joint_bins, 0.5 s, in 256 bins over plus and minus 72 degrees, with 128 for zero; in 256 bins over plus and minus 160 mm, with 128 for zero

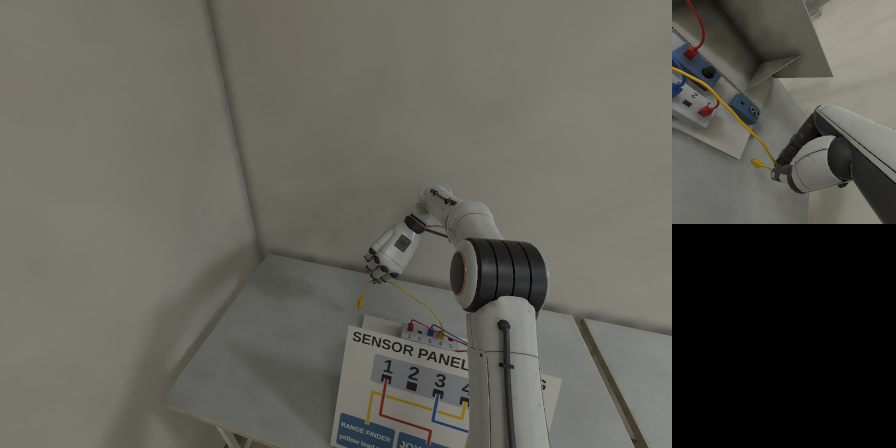R joints -6 46 65 -108 -117 47, 652 197 177, 18 41 -89, -95 30 -6, 0, tips 23 57 178, 25 74 179, 9 64 89, -14 61 80, -31 59 72. Torso joints 532. Base. Camera 28 178 815, 79 19 -58, 24 -97 0

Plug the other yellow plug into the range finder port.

130 137 122 121 136 124 0 128 128 128 128 128 128 128 128 128 128 128 128 128 128 128 128 128 128 128
